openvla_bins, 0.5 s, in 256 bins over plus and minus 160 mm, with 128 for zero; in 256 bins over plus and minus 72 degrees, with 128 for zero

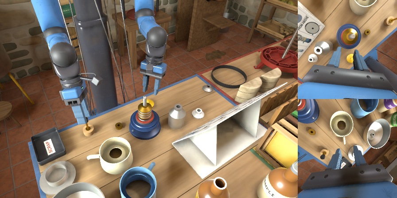R -228 63 734, 14 89 43, 2 43 -90, 39. L 8 -38 887, -10 86 50, -92 -28 29, 39. Base. Camera 776, 1 -72 -69

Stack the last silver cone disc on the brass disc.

128 128 128 128 128 128 105 199 106 181 128 128 128 129 128 128 128
